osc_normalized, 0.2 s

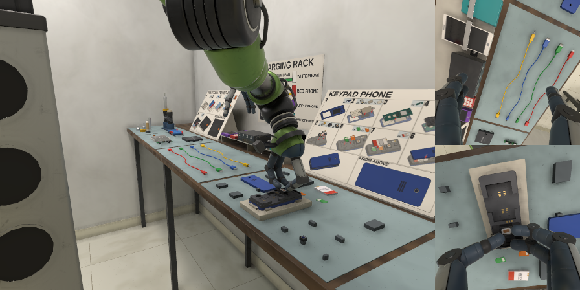R 389 -143 36, -1 0 -100, 33 94 0, 8, tips 0 -13 129, 12 14 131, -12 11 130. L 638 238 186, 0 0 -100, -100 0 0, 126, tips 0 75 145, 12 -74 147, -12 -74 147. Base. Camera -132 -477 280, 66 72 -21, 74 -68 -2

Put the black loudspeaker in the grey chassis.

[-0.003, -0.004, -0.007, 0.000, 0.001, -0.007, 1.00, 0.000, 0.000, 0.000, 0.000, 0.000, 0.000, 0.000, 0.000, 0.000, 0.000, 0.000, 0.000, 0.000, 0.000, 0.000, -1.00, 0.000, 0.000, 0.000, 0.000, 0.000, 0.000, 0.000, 0.000, 0.000, 0.000, 0.000, 0.000]
